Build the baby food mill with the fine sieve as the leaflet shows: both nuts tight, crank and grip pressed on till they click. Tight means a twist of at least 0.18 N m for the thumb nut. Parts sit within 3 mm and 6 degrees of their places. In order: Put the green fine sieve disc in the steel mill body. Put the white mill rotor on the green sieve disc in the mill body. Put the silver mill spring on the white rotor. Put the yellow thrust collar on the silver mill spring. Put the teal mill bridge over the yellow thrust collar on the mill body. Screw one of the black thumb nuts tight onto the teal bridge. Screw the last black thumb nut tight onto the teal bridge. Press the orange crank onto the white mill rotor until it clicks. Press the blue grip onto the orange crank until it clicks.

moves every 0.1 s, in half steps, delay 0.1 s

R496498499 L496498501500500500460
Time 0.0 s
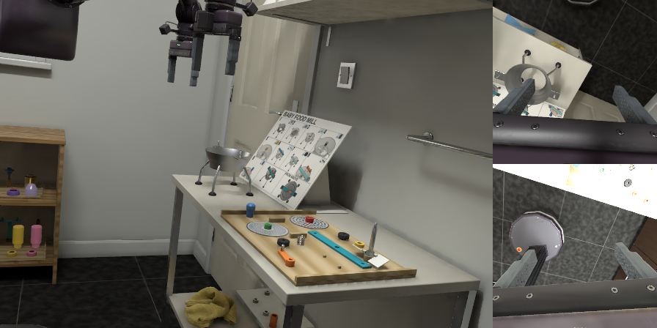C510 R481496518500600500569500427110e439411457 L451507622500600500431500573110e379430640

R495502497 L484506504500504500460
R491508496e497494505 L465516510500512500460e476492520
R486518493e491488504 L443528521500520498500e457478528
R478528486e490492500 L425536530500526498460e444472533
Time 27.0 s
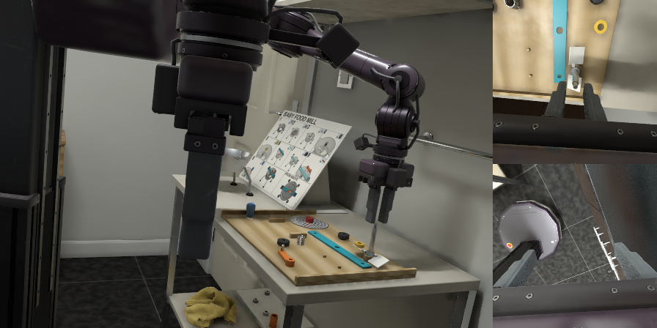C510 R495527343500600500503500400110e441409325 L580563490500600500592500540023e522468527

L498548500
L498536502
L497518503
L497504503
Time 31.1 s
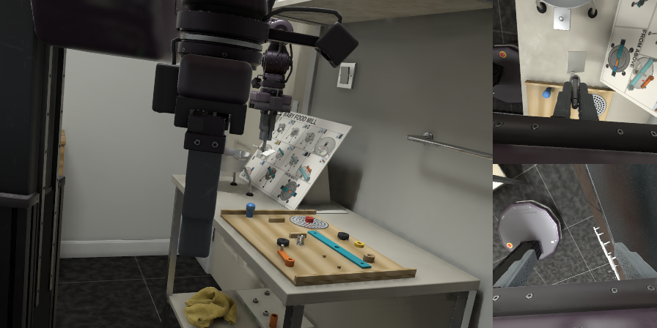C510 R495527344500600500503500400110e441409325 L518536580501600499591500542009e448447574

L439492590500498500500e466482494
L438504588e476476495
L441512583
L451514573
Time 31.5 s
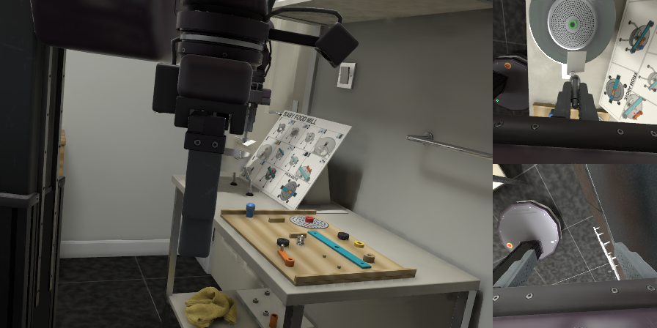C510 R495527344500600500503500400110e441410325 L504535600500600499590500543009e440444573

L458514559
L469510544
L478506528
L489502513
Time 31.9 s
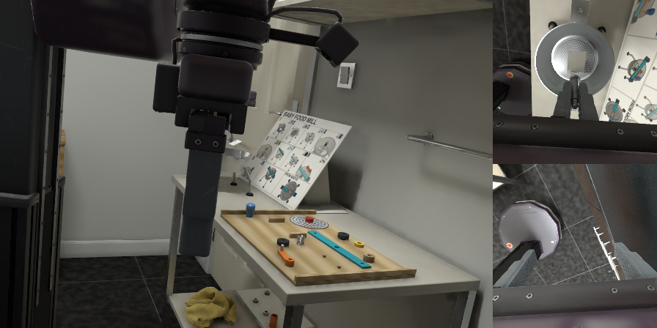C510 R495527344500600500503500400110e441410325 L496538613500600499590500543009e440443573

hold
hold
hold
hold
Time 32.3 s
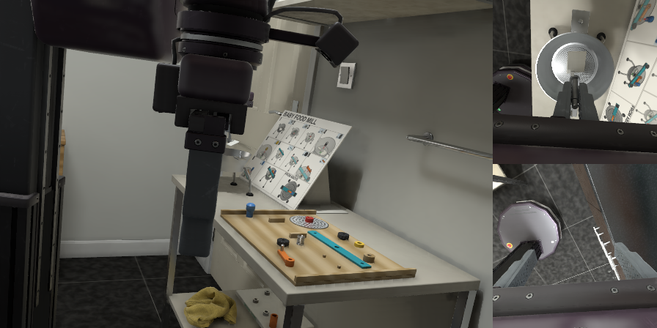C510 R495527344500600500503500400110e441410325 L494539615500600499590500543009e440443573

L499498496
L501496494
hold
hold
L498498498
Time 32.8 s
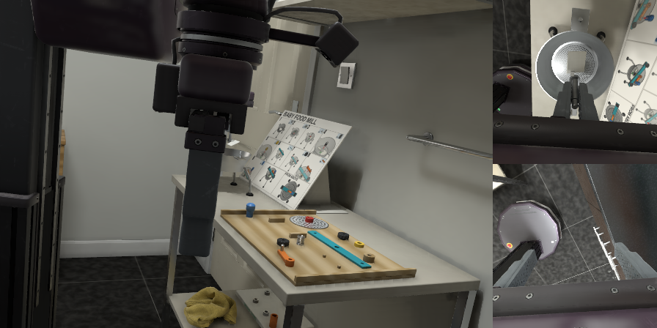C510 R495527344500600500503500400110e441410325 L494539615500600499590500543009e440443573

hold
L498506498
L499518496
L499528496502500500500
L499534496
